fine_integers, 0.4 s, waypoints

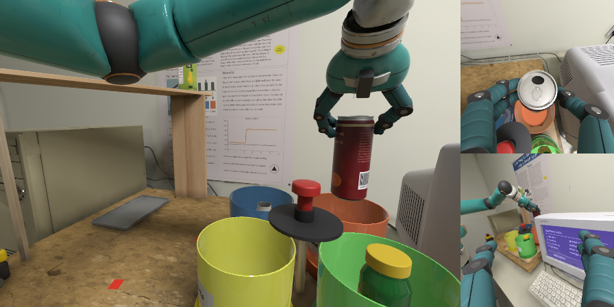R 346 -343 304, 54 84 -7, 83 -55 -13, 126, tips 0 -75 146, 12 74 147, -12 74 147. L 599 63 286, 73 6 -68, 8 -100 0, 50, tips 0 34 145, 12 -32 146, -12 -33 147. Base. Head 33 10. Camera 186 50 302, 83 53 -18, 54 -84 0
34590,-34295,30383,-17122,-7847,-14790,12610,0,-7489,14558,1151,7364,14673,-1152,7365,14673,59897,6340,28599,-28469,-1195,-12348,5008,0,3433,14541,1152,-3231,14639,-1151,-3339,14678,0,0,0,5734,1784

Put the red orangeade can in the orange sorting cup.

34592,-34296,30374,-17124,-7847,-14788,12610,0,-7487,14559,1151,7360,14675,-1152,7360,14675,59833,6318,20876,-28471,-1190,-12332,3548,0,2355,14364,1152,-2375,14551,-1152,-2377,14540,-1,-5,0,5731,1803
